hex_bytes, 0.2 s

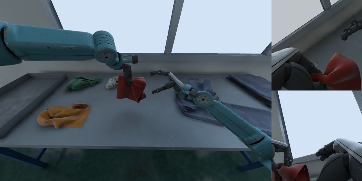R 93 267 385, -95 28 14, 0 -47 88, 92, tips 14 -7 125, 21 101 126, 4 100 126. L -31 265 392, 20 98 -1, -9 0 -100, 1, tips 14 -34 124, 22 -48 125, 5 -52 125. Base. Head 0 40. Camera 466, 0 64 77, 100 0 0

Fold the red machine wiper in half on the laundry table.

8267F48DB80080080006A800800800800800800800800800800800800800800800FFF800800800800800800800800800800800800800800
